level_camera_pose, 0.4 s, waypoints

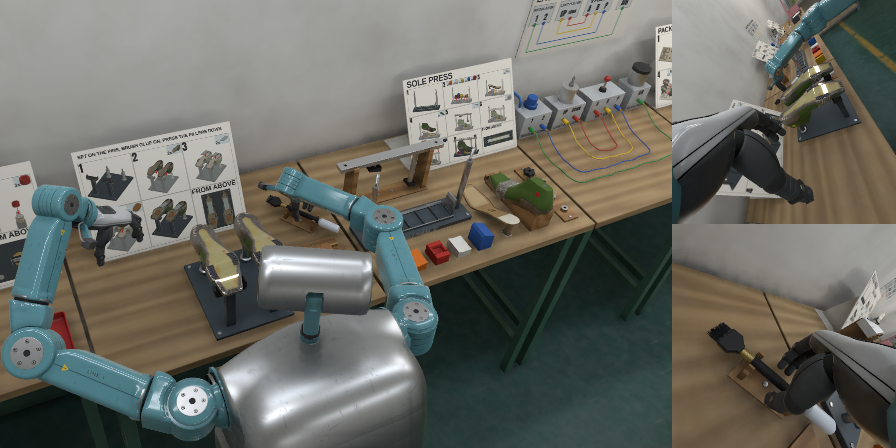R 32 1389 1443, 0 100 0, 47 0 88, 39, tips 15 20 124, 21 74 125, 4 74 126. L -366 1140 1033, 0 100 0, -62 0 -78, 85, tips 15 3 125, 21 -97 125, 4 -97 125. Base. Camera 1433, 7 70 71, 100 -9 0
R508847611500600500547500588039t500500500i500500500m500500500 L409785508500600500438500422085t500500500i500500500m500500500 B500500500

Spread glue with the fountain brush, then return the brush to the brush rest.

R508848611500600500547500588029t500506500i500495500m500494500
